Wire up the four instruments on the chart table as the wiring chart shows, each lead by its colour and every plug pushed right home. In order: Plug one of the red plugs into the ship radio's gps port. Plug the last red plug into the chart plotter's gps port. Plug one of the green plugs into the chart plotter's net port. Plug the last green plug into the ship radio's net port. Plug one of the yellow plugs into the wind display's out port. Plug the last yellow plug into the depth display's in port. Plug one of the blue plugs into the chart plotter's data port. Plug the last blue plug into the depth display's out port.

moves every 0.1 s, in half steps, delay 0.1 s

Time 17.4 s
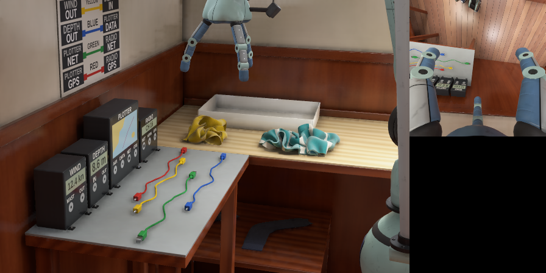C517 R511560566500600500441500419142t500418647i571541647m429541647e597500580

hold
B501499501
B503495504
B505490509
B508485514
B511481518
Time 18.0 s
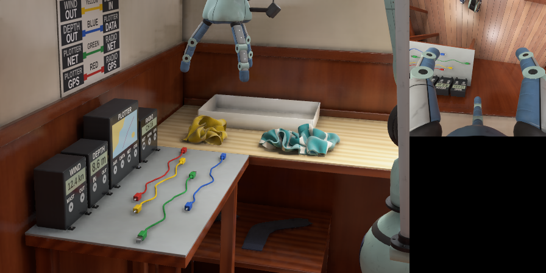C517 R512560566500600500442500419142t500418647i571541647m429541647e597500582

B513477521
B515473524
B517470527
B519468530
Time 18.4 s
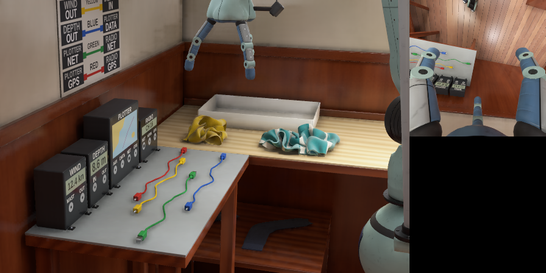C517 R514560571500600500447500415142t500418647i571541647m429541647e598500592

B520466532
B521464534
B522464534
B522464534
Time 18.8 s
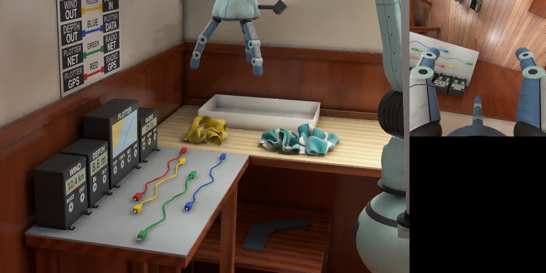C517 R517560579500600500455500411142t500418647i571541647m429541647e599500608

B521464534
B520465533
B519467530
B518469528
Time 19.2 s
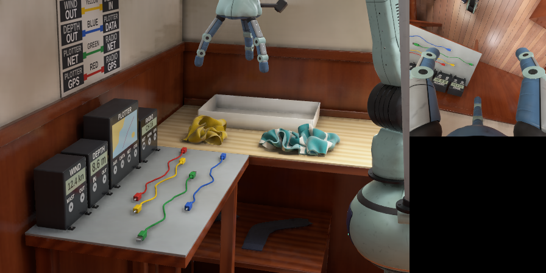C517 R518560588500600500465500406142t500418647i571541647m429541647e597500624

B516473525
B514476523
B511480519
B509484515
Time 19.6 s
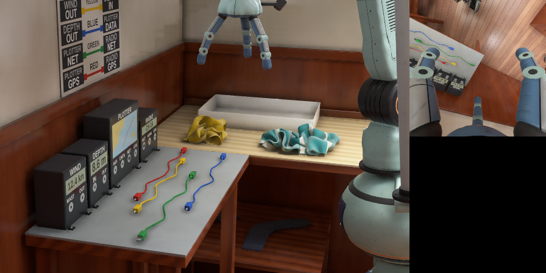C517 R519560595500600500472500404142t500418647i571541647m429541647e595500637

B506489510
B503494506
hold
hold
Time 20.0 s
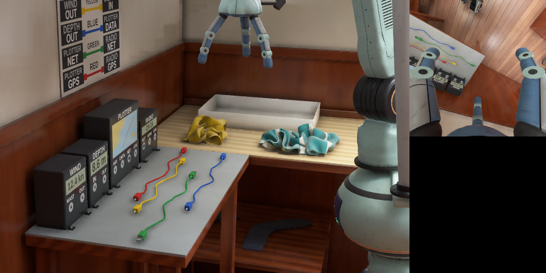C517 R519560597500600500475500403142t500418647i571541647m429541647e594500642

hold
hold
hold
hold
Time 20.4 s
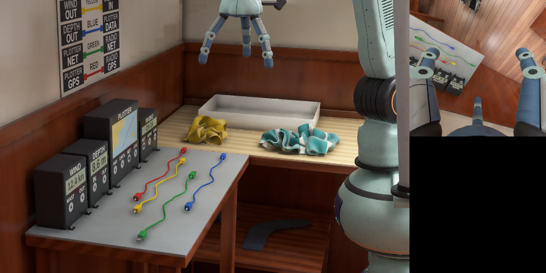C517 R520560597500600500475500403142t500418647i571541647m429541647e594500642

hold
hold
R494504500499504501500
R483514500496508501500
R470524502490516502500
